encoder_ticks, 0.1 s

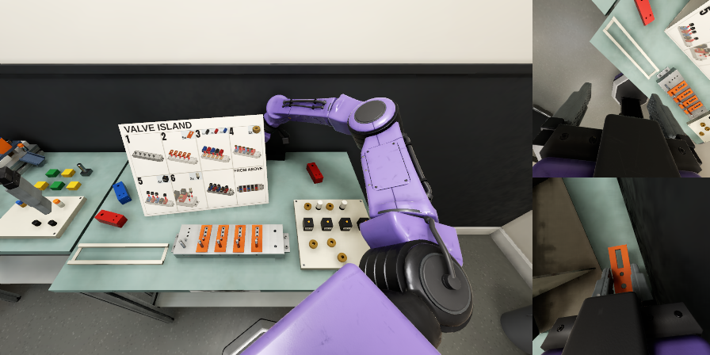R joints 109 45 42 62 -16 -55 -44, 675 -350 67, 35 40 -85, 74 -67 0, 31. L joints 162 4 7 90 19 -87 32, 514 225 295, 0 0 -100, 0 -100 0, 94. Torso joints 712. Base. Head -34 49. Camera 115 -44 606, 55 -37 -75, -56 -83 0
3283,2558,2530,2751,1863,1423,1542,31,3892,2092,2125,3069,2267,1062,2416,94,712,0,0,2048,1657,2601

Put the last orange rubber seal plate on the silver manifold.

3300,2594,2520,2778,1853,1422,1531,29,3893,2091,2126,3069,2268,1062,2416,94,712,0,0,2048,1659,2600
